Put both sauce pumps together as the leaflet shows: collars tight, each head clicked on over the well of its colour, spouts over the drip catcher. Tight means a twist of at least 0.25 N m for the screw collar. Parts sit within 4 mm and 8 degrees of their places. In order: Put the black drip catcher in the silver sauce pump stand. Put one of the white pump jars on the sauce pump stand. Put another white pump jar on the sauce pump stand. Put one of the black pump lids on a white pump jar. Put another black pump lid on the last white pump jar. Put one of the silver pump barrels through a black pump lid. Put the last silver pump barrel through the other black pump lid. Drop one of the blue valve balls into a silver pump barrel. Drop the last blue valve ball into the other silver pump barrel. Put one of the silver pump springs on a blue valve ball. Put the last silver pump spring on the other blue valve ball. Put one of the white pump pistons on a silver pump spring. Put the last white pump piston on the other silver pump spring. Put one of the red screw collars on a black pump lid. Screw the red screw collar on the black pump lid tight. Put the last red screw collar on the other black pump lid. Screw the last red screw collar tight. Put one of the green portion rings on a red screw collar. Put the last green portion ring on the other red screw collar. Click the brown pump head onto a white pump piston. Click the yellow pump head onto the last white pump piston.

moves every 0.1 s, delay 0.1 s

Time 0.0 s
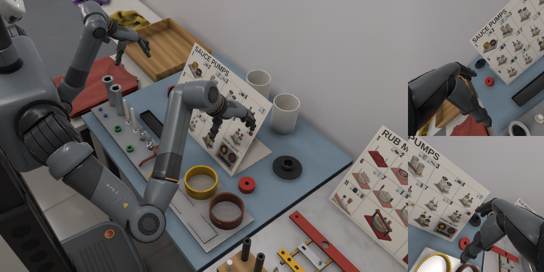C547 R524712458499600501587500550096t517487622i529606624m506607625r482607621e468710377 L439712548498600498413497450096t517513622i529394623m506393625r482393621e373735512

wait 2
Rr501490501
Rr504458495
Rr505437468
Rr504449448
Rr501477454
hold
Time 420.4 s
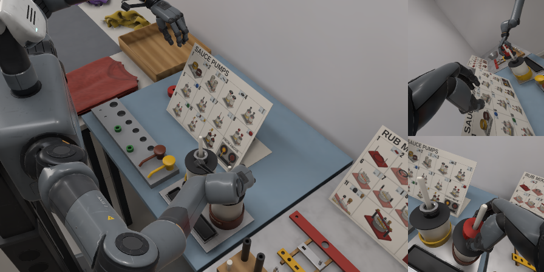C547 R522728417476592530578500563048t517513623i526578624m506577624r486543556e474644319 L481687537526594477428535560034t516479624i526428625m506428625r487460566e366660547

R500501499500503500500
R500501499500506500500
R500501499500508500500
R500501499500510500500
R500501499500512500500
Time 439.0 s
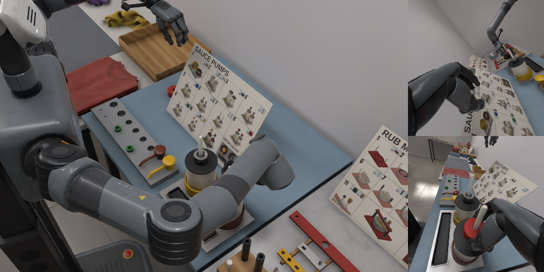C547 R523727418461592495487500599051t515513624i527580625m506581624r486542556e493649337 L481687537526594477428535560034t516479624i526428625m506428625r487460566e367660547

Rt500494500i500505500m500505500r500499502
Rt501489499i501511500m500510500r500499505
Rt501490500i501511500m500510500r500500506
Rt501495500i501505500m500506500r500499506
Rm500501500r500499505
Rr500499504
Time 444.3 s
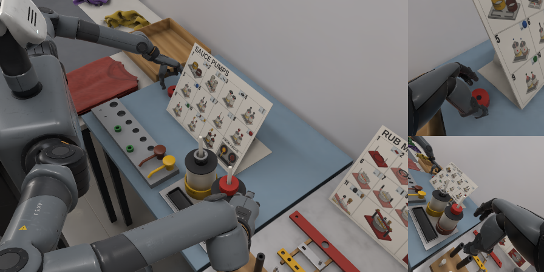C547 R524702373502596528541474587072t516502623i528591625m506591624r487540566e437634308 L472759567510592463406497467068t517495624i527411625m506411625r487460566e370676547

L500507501
L499508501
L499508500
L499508499
L500508500
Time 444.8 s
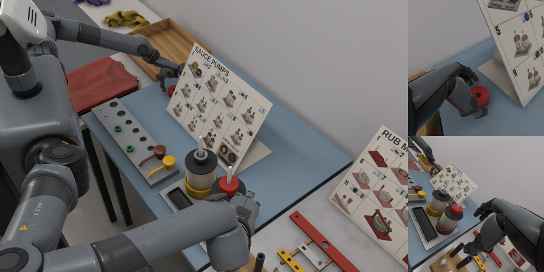C547 R524702373502596528541474587072t516502623i528591625m506591624r487540566e437634308 L472763567510592463406497467068t517495624i527411625m506411625r487460566e370678546

L500508500e503503500
L501508500
L501506501
L500504500
L499502500
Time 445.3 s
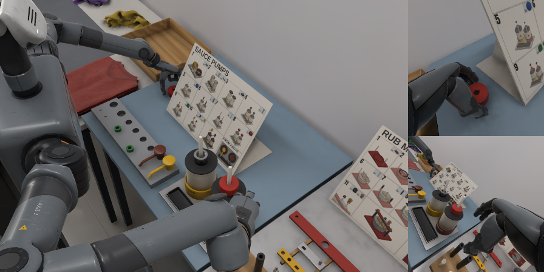C547 R524702373502596528541474588072t516502623i528591625m506591624r487540566e437634308 L472767567510592463406497467068t517495624i527411625m506411625r487460566e371681546

hold
hold
Lt500497500i500502500m500503500
Lt500495500i500504500m500505500
Lt500495500i500504500m500505500
Lt500495500i500504500m500505500
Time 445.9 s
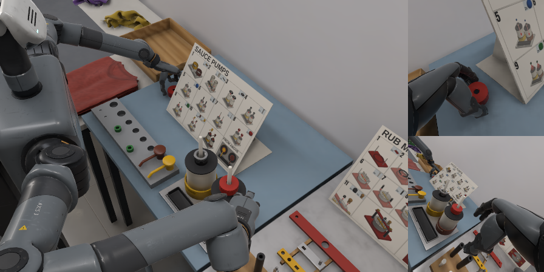C547 R524702373502596528541474587072t516502623i528591625m506591624r487540566e437634308 L472767567510592463406497467062t517492624i527414625m506414625r487460566e371681546

Lt500496500i500505500m500505500
Lt500496500i500505500m500505500
Lt499496500i500505500m500505500
Lt499496500i500505500m500502500
Lt500501500i500501500m500499500
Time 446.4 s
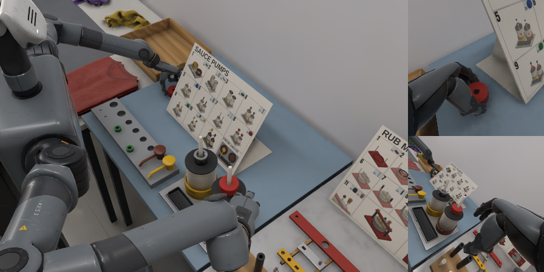C547 R524702373502596528541474587072t516502623i528591625m506591624r487540566e437634308 L472767567510592463406497467051t517488624i527420625m506420625r487460566e371681546

Lt501495499i500502499m500503499
Lt501488499i500505500m500506499r500500497
Lt501483498i499507499m500508498
Lr500500497
L500499500t501484498i499509499m500509498r500500497
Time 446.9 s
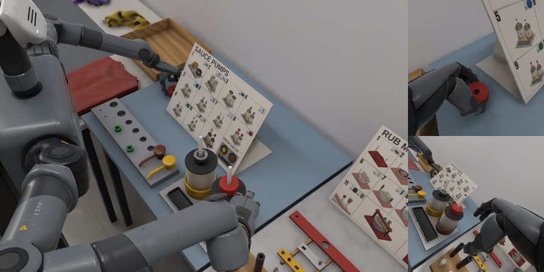C547 R524702373502596528541474588072t516502623i528591625m506591624r487540566e437634308 L472767567510592463406497467049t517486623i526421625m506421624r487460564e371681546

L500495500r500500497
L500491501r500500497
L499487501t501483498r500500497
L499483500
L500481500
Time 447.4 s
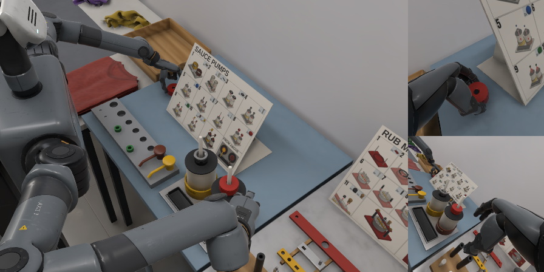C547 R524702373502596528541474588072t516502623i528591625m506591624r487540566e437634308 L472764568510592463406497467049t517487624i526422625m506421624r487460560e371679546

L500481501t502483498r500499498
L499482500
L498480499500501500500
L494475497500505500500r500498499
L491468495500510500500
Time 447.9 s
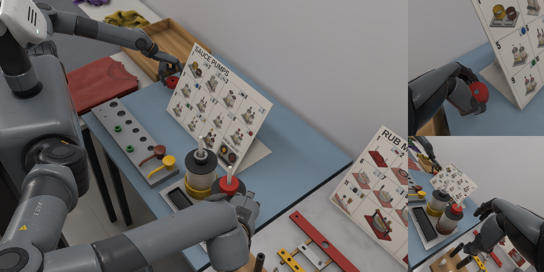C547 R524702373502596528541474587072t516502623i528591625m506591624r487540566e437634308 L472754568510592463406497467049t517487624i526422625m506421624r487459557e368671547

L488465493500513500500
Re500499500 L486465491499515500500e493477498
L487465486499516501500
L491465481499516501500
L497467474499515500500
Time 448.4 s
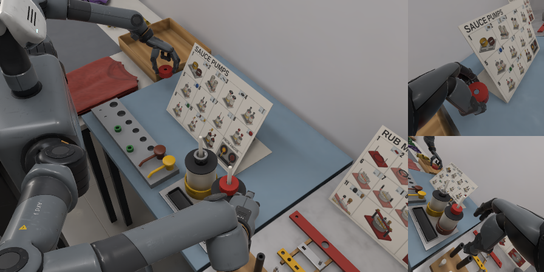C547 R523702373502596528541474588072t516502623i528591625m506591624r487540566e438634308 L465734562500593462400497492049t517486624i526422625m506421624r486457556e364656546

L502470468500514500500
L508476463500512501500
L513481459499511501500
L516484459499510500500e513488502
L517485459499509500500
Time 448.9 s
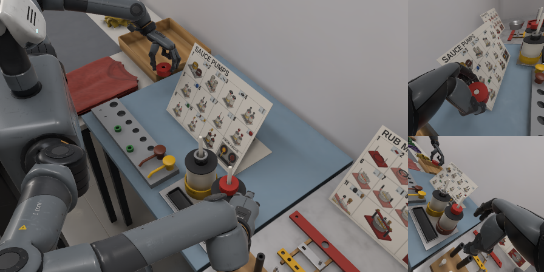C547 R523702373502596528541474587072t516502623i528591625m506591624r487540566e437634308 L468721544491592463401497516049t517486624i526422625m506421624r486457556e367650546

L517486459500509500500
L517485460500510499500
L516485460499510499500
L515486460499509500500
L515487459500509500500
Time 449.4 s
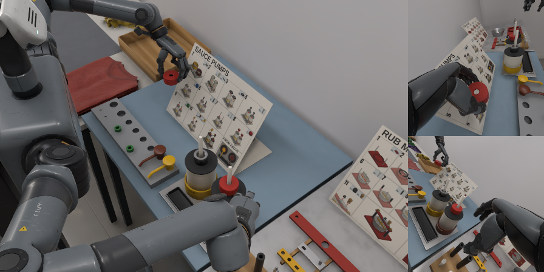C547 R524702373502596528541474587072t516502623i528591625m506591624r487540566e437635308 L476714524486592465405497531048t517486624i526422625m506421624r486457556e373655548

L516487458500508500500
L516486459
L515487461500498499500
L513488462500493499500
L511489463499491499500
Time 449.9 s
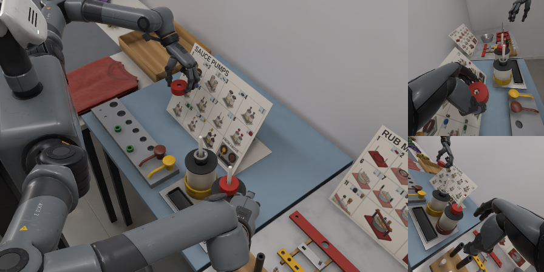C547 R524702373502596528541474587072t516502623i528591625m506591624r487540566e437635308 L486706500482592466408496538048t517486624i526422625m506421624r486457556e386666551

L510489463499490499500
L510489463500490500500
L512489462500491500500
L512489462500491500500
L511489462499490499500
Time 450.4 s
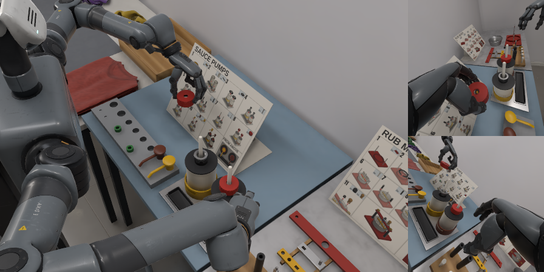C547 R524702373502596528541474588072t516502623i528591625m506591624r487540566e437635308 L492701480488592464403496522048t517486624i526422625m506421624r486457556e399671551

L511489462499490499500
L511490463500490500500
L511490464500490500500
L509493469500489499500
L507495474500488499500
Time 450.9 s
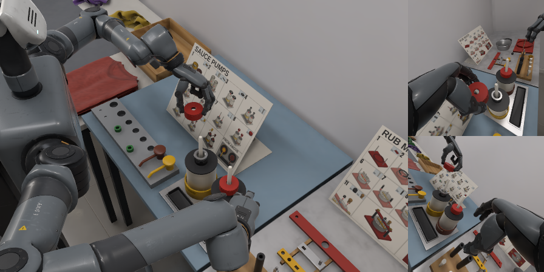C547 R524702373502596528541474588072t516502623i528591625m506591624r487540566e437635308 L498695460496592462400497503048t517486624i526422625m506422624r486457556e419677545

L503498481500486500500
L502499487499484500500
L501500490500484500500
L501501489500484500500
L501501488500484500500
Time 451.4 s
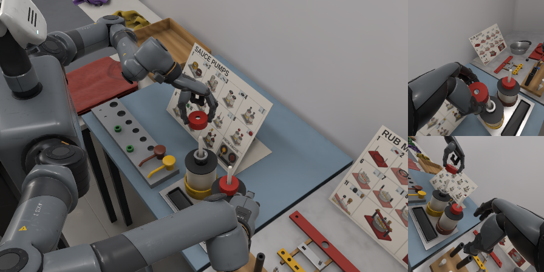C547 R523702373502596528541474588072t516502623i528591625m506591624r487540566e437635308 L500694452505592462402497479048t517486624i526422625m506422624r486457556e429679540

L501501489500484500500
L501502491500485500500
L502504493500488500500e516498487
L501506495501493500500
L500507498
